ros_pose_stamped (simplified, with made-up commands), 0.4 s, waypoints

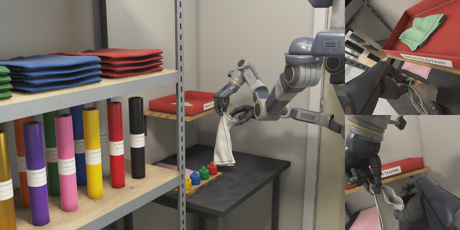R 512 -88 1009, 61 62 -50, 79 -51 34, 45, tips 15 17 125, 23 77 126, 6 76 126, -10 40 66, -22 39 60. L 542 -21 1051, -3 2 -100, -57 -82 0, 0, tips 15 -39 125, 23 -50 126, 8 -51 126, -10 -43 56, -22 -42 51. Base. Camera -461 1658 1490, 59 -77 -22, -79 -61 -2
right_pose: {position: {x: 0.5119, y: -0.0883, z: 1.0089}, orientation: {x: -0.715, y: -0.487, z: -0.492, w: 0.095}}
right_gripper: {position: 0.0445}
right_thumb: {thumb_x: 0.0147, thumb_y: 0.0169, thumb_z: 0.1246}
right_index: {index_x: 0.0233, index_y: 0.0767, index_z: 0.1257}
right_middle: {middle_x: 0.0064, middle_y: 0.0763, middle_z: 0.1257}
right_ring: {ring_x: -0.0099, ring_y: 0.0401, ring_z: 0.0660}
right_little: {little_x: -0.0215, little_y: 0.0392, little_z: 0.0595}
left_pose: {position: {x: 0.5416, y: -0.0214, z: 1.0512}, orientation: {x: -0.953, y: 0.301, z: 0.019, w: 0.007}}
left_gripper: {position: 0.0000}
left_thumb: {thumb_x: 0.0148, thumb_y: -0.0388, thumb_z: 0.1250}
left_index: {index_x: 0.0235, index_y: -0.0501, index_z: 0.1256}
left_middle: {middle_x: 0.0075, middle_y: -0.0510, middle_z: 0.1257}
left_ring: {ring_x: -0.0097, ring_y: -0.0426, ring_z: 0.0559}
left_little: {little_x: -0.0220, little_y: -0.0421, little_z: 0.0509}
base: {forward: 0.0000, left: 0.0000, turn_left: 0.000}

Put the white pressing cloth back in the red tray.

right_pose: {position: {x: 0.5153, y: -0.0842, z: 1.0056}, orientation: {x: -0.715, y: -0.487, z: -0.492, w: 0.095}}
right_thumb: {thumb_x: 0.0148, thumb_y: 0.0170, thumb_z: 0.1248}
right_index: {index_x: 0.0240, index_y: 0.0771, index_z: 0.1258}
right_middle: {middle_x: 0.0065, middle_y: 0.0763, middle_z: 0.1252}
right_little: {little_x: -0.0212, little_y: 0.0392, little_z: 0.0590}
left_pose: {position: {x: 0.5412, y: -0.0216, z: 1.0514}, orientation: {x: -0.953, y: 0.301, z: 0.019, w: 0.007}}
left_gripper: {position: 0.0002}
left_thumb: {thumb_x: 0.0176, thumb_y: -0.0637, thumb_z: 0.1143}
left_index: {index_x: 0.0202, index_y: -0.0382, index_z: 0.1205}
left_middle: {middle_x: 0.0052, middle_y: -0.0399, middle_z: 0.1192}
left_ring: {ring_x: -0.0106, ring_y: -0.0423, ring_z: 0.0560}
left_little: {little_x: -0.0217, little_y: -0.0421, little_z: 0.0509}
base: {forward: 0.0001, left: 0.0000, turn_left: 0.000}
